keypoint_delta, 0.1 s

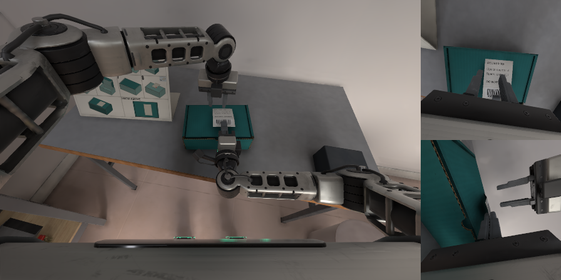R 46 410 336, 0 8 100, 0 -100 8, 0. L 25 376 410, 2 99 14, 99 0 -14, 36. Base. Head 0 56. Camera 520, 0 83 56, 100 0 0

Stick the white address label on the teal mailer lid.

R500496500500519496500510500 L513505509497502496496502490 B500500500
